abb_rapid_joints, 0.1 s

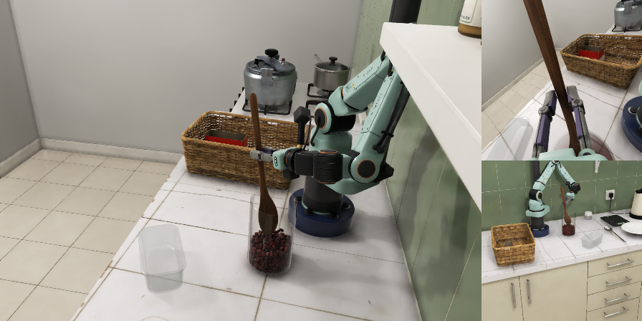R joints -79 41 -37 125 63 63 83, 217 10 254, -7 -95 -30, -100 7 0, 17. Camera 695 599 634, -52 -72 -47, -82 57 3
MoveAbsJ [-78.5,41.0,-37.0,124.6,63.3,62.7,82.9], vmax, fine, tool0;
g_MoveTo 16.9;

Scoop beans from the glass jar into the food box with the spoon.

MoveAbsJ [-77.0,46.3,-33.2,122.6,61.4,64.0,87.2], vmax, fine, tool0;
g_MoveTo 0.2;
